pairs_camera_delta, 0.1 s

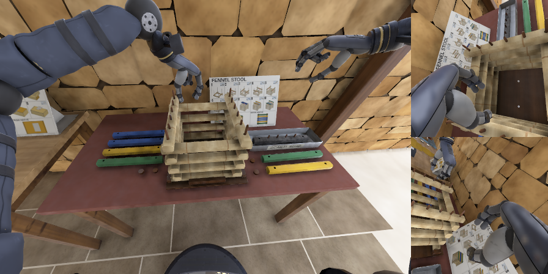R 330 -209 446, -40 48 78, -79 -61 -3, 43, tips 15 18 124, 24 76 125, 7 76 125, -10 40 66, -21 39 59. L -58 -138 468, -10 72 68, -78 37 -50, 41, tips 15 -19 124, 24 -75 126, 6 -75 125, -10 -40 66, -21 -39 60. Base. Head -1 45. Camera 569, 0 -71 -71

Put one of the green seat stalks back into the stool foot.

R: position x=+0 y=+0 z=+0 grip=+1 thumb thumb_x=+0 thumb_y=+0 thumb_z=+0 index index_x=+0 index_y=+0 index_z=+0 middle middle_x=+0 middle_y=+0 middle_z=+0 ring ring_x=+0 ring_y=+0 ring_z=+0 little little_x=+0 little_y=+0 little_z=+0 | L: position x=-52 y=+4 z=-4 rotation rx=+0.5 ry=-6.4 rz=-7.1 grip=-1 thumb thumb_x=+0 thumb_y=+0 thumb_z=+0 index index_x=+0 index_y=-1 index_z=+0 middle middle_x=+0 middle_y=+0 middle_z=+0 ring ring_x=+0 ring_y=+0 ring_z=+0 little little_x=+0 little_y=+0 little_z=-1 | base forward=+0 left=+0 turn_left=+0.0
